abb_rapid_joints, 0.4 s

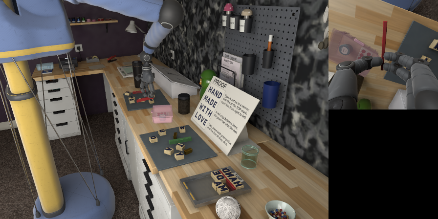R joints 73 35 -111 110 -65 -24 69, 572 -137 852, 0 0 -100, -7 100 0, 1, tips 0 -13 159, 15 10 160, -15 10 161. Torso joints 933. Base. Camera -36 -1573 1460, 41 82 -41, 89 -46 -4
MoveAbsJ [72.9,34.5,-111.1,110.4,-65.4,-24.2,69.2], vmax, fine, tool0;
g_MoveTo 0.6;
Set_thumb [0.0,-13.0,159.0];
Set_index [15.2,10.2,160.4];
Set_middle [-15.2,10.1,160.7];
Set_torso [932.5];
Set_base [0.0,0.0,0.0];

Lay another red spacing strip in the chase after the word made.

MoveAbsJ [75.0,46.7,-113.6,113.8,-61.9,-22.9,51.8], vmax, fine, tool0;
g_MoveTo 0.0;
Set_thumb [0.0,-4.5,153.8];
Set_index [15.2,4.7,157.0];
Set_middle [-15.2,2.9,157.0];
